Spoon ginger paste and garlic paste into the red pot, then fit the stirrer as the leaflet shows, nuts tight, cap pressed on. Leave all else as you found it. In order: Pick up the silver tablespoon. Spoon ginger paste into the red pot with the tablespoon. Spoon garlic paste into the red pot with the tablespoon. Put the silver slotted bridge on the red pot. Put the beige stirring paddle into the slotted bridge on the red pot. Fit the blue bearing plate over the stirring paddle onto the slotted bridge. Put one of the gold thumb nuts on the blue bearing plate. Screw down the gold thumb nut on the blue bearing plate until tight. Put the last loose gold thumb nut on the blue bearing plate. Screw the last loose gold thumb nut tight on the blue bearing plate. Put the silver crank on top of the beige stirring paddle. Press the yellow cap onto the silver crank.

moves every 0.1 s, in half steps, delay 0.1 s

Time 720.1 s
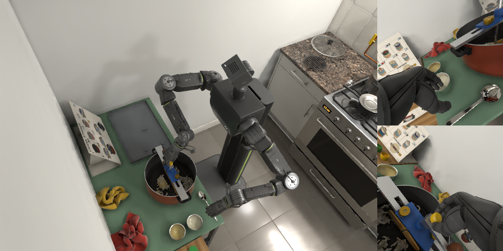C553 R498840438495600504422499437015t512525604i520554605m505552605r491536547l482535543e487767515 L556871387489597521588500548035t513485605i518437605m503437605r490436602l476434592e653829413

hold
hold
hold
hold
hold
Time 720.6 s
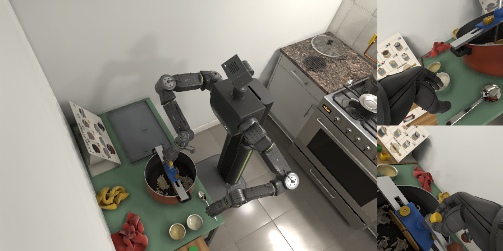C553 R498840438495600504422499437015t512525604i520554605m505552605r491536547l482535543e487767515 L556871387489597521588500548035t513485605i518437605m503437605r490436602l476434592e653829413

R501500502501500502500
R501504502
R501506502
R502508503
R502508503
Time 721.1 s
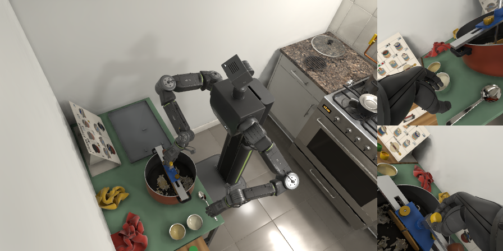C553 R498841438495600504422498437015t512525604i520554605m505552605r491536547l482535543e487768515 L556871387489597521588500548035t513485605i518437605m503437605r490436602l476434592e653829413

R500508504t502511496i499494498m500496499
R500508504
R499508503
R501508502
R501508502
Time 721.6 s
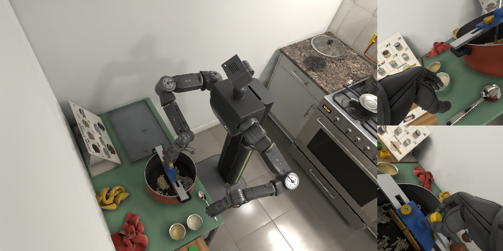C553 R498843438495600504422498437015t513526604i520555605m505552605r491536547l482535543e487769514 L556871387489597521588500548035t513485605i518437605m503437605r490436602l476434592e653829413

R502498503
hold
R499498503
hold
hold
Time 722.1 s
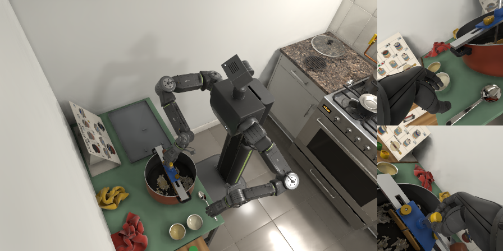C553 R498843438495600504422498437015t513526604i520555605m505552605r491536547l482535543e487769514 L556871387489597521588500548035t513485605i518437605m503437605r490436602l476434592e653829412

hold
hold
hold
hold
hold
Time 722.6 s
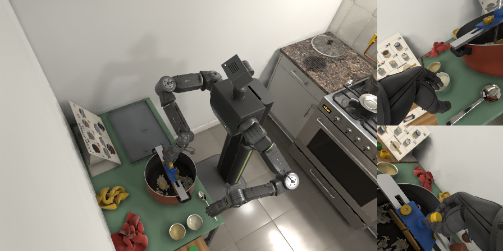C553 R498843438495600504422498437015t513526604i520555605m505552605r491536547l482535543e487769514 L557871387489597521588500548035t513485605i518437605m503437605r490436602l476434592e653829413

hold
Rt500510498
hold
hold
hold
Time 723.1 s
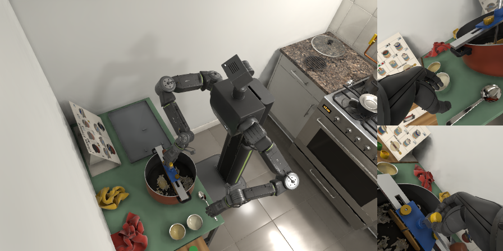C553 R498843438495600504422498437015t513525604i520554605m505552605r491536547l482535543e487769514 L556871387489597521588500548035t513485605i518437605m503437605r490436602l476434592e653829413

hold
hold
Rt501511496m500495498
R502500503t501515495i498492498m500493497
R502502503i498491498
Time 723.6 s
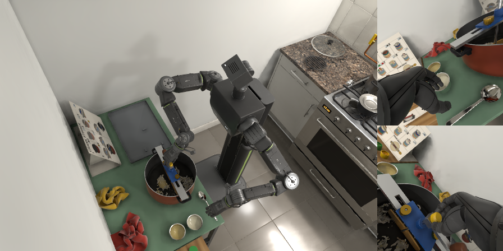C553 R498843438495600504422498437015t513526604i520555605m505552605r491536547l482535543e487769514 L557871387489597521588500548035t513485605i518437605m503437605r490436602l476434592e653829413

R504504502
R501506502
R501506502
hold
R500508504
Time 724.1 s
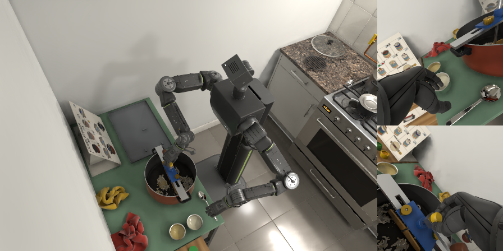C553 R498843438494600504422498437014t513526604i519554605m505552605r491536547l482535543e487770514 L557871387489597521588500548035t513485605i518437605m503437605r490436602l476434592e653829413

R500510504
hold
R502512503
R501512502
R501514502
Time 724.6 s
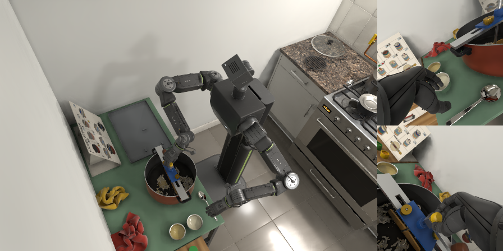C553 R498844438494600504422498437014t512526604i519554605m505552604r491536547l482535543e487770514 L557871387489597521588500548035t513485605i518437605m503437605r490436602l476434592e653829412

R499514503
hold
R500514504
R499500503500500500500
hold
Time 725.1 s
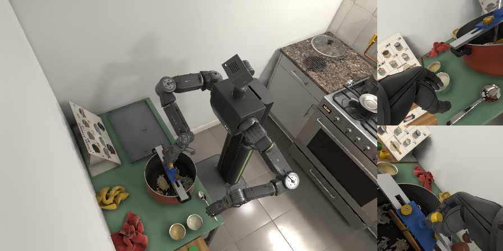C553 R498844438494600504422498437014t512526604i519554605m505551604r491536547l482535543e487770514 L557871387489597521588500548035t513485605i518437605m503437605r490436602l476434592e653829412

hold
hold
hold
hold
hold
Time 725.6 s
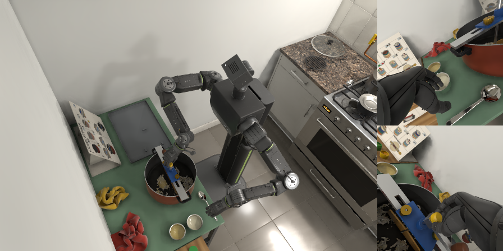C553 R498843438494600504422497437014t512526604i519554605m505552604r491536547l482535543e487770514 L557871387489597521588500548035t513485605i518437605m503437605r490436602l476434592e653829412

hold
hold
hold
hold
hold
